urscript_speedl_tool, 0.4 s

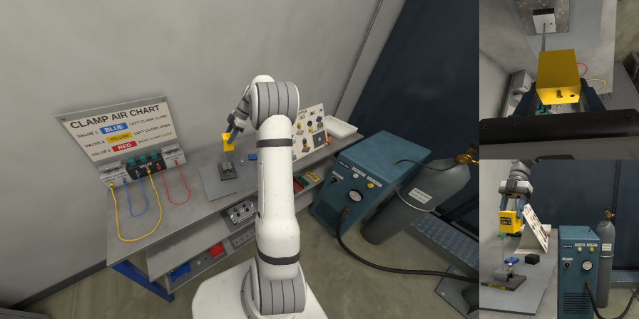R -55 453 673, -48 87 -12, 25 0 -97, 56. Camera 727, 0 66 75, 100 0 0

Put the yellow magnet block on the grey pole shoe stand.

speedl(in_tool([-0.002, -0.060, 0.039, 0.00, 0.01, 0.00]), a=5)
rq_move(149)
